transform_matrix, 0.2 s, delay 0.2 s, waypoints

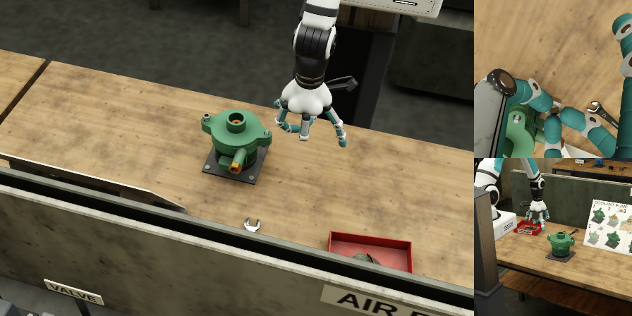R 497 -33 176, 0 0 -100, 91 -42 0, 13, tips 0 -14 133, 89 -29 145, 9 12 133, -8 11 132, -95 -31 143. Base. Camera 1366 54 1090, -62 -17 -76, -27 96 1
matrix: 0.422 0.907 0.004 0.497 0.907 -0.422 0.004 -0.033 0.006 0.002 -1.000 0.176; gripper: 0.013; thumb: 0.000 -0.014 0.133; index: 0.089 -0.029 0.145; middle: 0.009 0.012 0.133; ring: -0.008 0.011 0.132; little: -0.095 -0.031 0.143
base: 0.000 0.000 0.000

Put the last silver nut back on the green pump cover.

matrix: 0.369 0.929 0.001 0.480 0.929 -0.369 -0.004 -0.118 -0.003 0.002 -1.000 0.158; gripper: 0.000; thumb: 0.000 -0.011 0.131; index: 0.090 -0.030 0.144; middle: 0.007 0.010 0.131; ring: -0.006 0.010 0.131; little: -0.101 -0.033 0.139
